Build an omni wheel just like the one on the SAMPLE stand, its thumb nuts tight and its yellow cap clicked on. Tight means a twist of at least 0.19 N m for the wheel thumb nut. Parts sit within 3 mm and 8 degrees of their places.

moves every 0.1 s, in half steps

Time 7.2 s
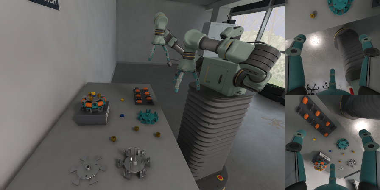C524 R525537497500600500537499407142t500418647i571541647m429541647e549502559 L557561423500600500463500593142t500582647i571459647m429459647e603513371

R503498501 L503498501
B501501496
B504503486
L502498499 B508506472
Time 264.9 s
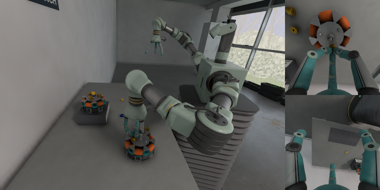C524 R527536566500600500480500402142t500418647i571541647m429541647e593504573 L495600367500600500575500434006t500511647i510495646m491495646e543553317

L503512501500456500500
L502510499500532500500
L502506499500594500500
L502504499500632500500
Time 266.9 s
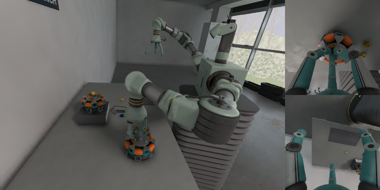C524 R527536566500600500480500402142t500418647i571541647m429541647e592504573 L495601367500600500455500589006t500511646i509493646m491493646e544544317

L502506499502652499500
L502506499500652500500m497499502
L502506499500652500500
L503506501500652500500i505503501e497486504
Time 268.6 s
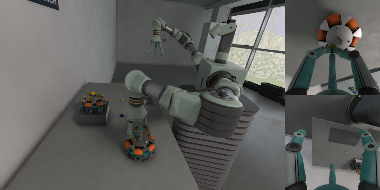C524 R527536566500600500480500402142t500418647i571541647m429541647e592504573 L495600367500600500598500518010t500511646i512494647m488492648e545540317

L503494501500368500500i498500499m502501498
L503496501500354500500m502502498
L502498499500352500500i498501499e496506502
L502498499500350500500
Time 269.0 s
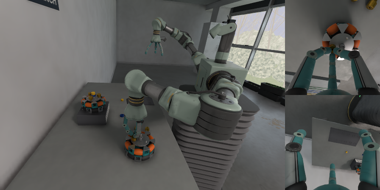C524 R527536566500600500480500402142t500418647i571541647m429541647e593504573 L495599367500600500552500586007t500511646i510494647m490494646e544541317

L502498499500350500500
L503498501500350500500
L504498498500352500500
L504498498500352500500
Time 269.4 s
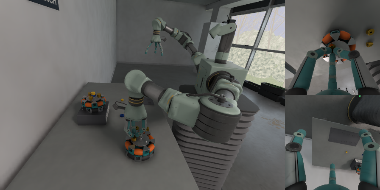C524 R527536566500600500480500402142t500418647i571541647m429541647e593504573 L495599367500600500466500594007t500511646i510494646m490494646e544543317

L502498499500352500500
L503498501500350500500
L503498501500350500500
L503496501500350500500
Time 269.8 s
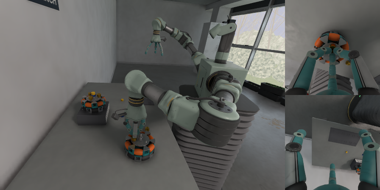C524 R527536566500600500480500402142t500418647i571541647m429541647e593504573 L495600367500600500410500544007t500511646i510494646m490494646e544546316

L503496501500352500500e496508502
L502498499498352501500
L502498499500352500500
L503498501500350500500
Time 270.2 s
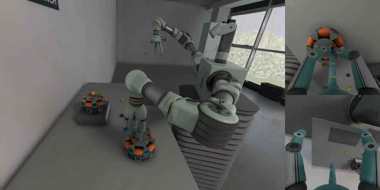C524 R527536566500600500480500402142t500418647i571541647m429541647e593504573 L495599367500600500414500448007t500511646i510494646m490494646e544547316

L501498502500350500500
L503498501499350498500
L502498499500352500500
L502498499500352500500
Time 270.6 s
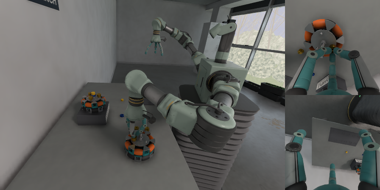C524 R527536566500600500480500402142t500418647i571541647m429541647e593504573 L495599367500600500475500403007t500511646i510494646m490494646e544550317

L502498499500352500500e496510502
L502498499500350500500
L502500499500350500500
L503502501500358500500
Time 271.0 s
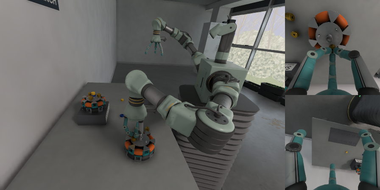C524 R527536566500600500480500402142t500418647i571541647m429541647e593504573 L495600367500600500568500427007t500511646i510494646m490494646e543552317

L503510501500400500500
L503514501500456500500
L502512499500534500500
L502506499500594500500
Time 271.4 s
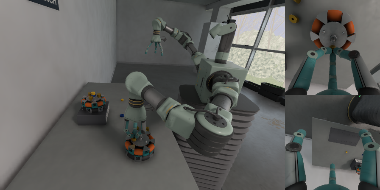C524 R528536566500600500480500402142t500418647i571541647m429541647e593504573 L495601367500600500581500441006t500512646i509495646m490496646e543554317

L502506499500634500500m500499501
L502504499500648500500m501499500
L502504499500652500500t500496498i496502498m505501498
L504504498500652500500t500493497i492504496m509503496
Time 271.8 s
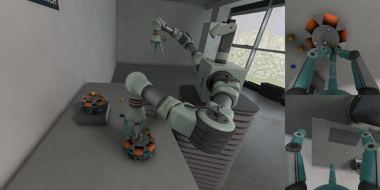C524 R527536566500600500480500402142t500418647i571541647m429541647e592504573 L495601367500600500509500400004t500512646i507495645m492496645e544552317

L502504499500652500500
L502502499500652500500t500493497i494504497
L501502502500652500500t500495498i496502498m504501498
Re495498498 L502502504500652500500t500496498i497502498m503501498e496482502
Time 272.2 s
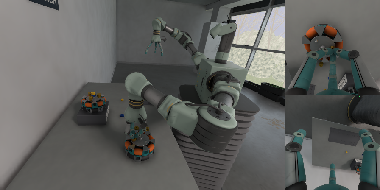C524 R527536566500600500480500402142t500418647i571541647m429541647e592504573 L495602366500600500429500430000t500510646i506497644m494498644e544550316

L504502503500652500500i498501499m502500499
L504502503500652500500t500497499
L505502502500652500500
L505502502500652500500
